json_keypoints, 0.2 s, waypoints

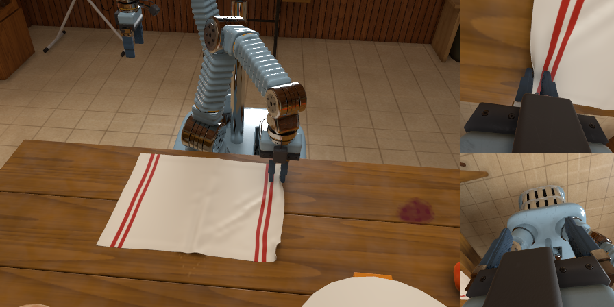R 312 17 887, 0 0 -100, 0 -100 0, 94. L -172 475 773, 1 0 -100, 100 -2 1, 18. Camera -132 1281 1490, 8 -77 -63, -99 -10 1
{"right": {"points": [312.0, 17.1, 1006.6, 311.7, 74.0, 886.6, 311.8, -40.0, 886.7]}, "left": {"points": [-173.0, 474.7, 893.1, -152.7, 474.2, 773.3, -190.8, 475.1, 772.9]}}

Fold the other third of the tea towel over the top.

{"right": {"points": [312.0, 17.2, 1006.8, 311.8, 74.1, 886.8, 311.9, -39.9, 886.8]}, "left": {"points": [-164.8, 473.9, 890.4, -148.4, 473.4, 770.5, -180.5, 474.1, 770.4]}}
